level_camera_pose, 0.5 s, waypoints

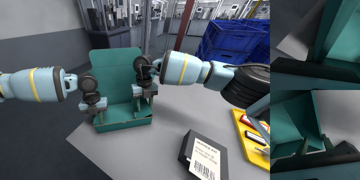R 47 356 277, 6 96 -27, 98 -1 17, 48. L -179 413 235, 5 96 -27, 99 0 17, 9. Base. Head 0 41. Camera 434, 0 66 75, 100 0 0
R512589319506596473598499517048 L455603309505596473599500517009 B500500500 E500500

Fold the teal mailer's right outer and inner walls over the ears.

R514598320507594465598500518031 L455607307506593465599500516000
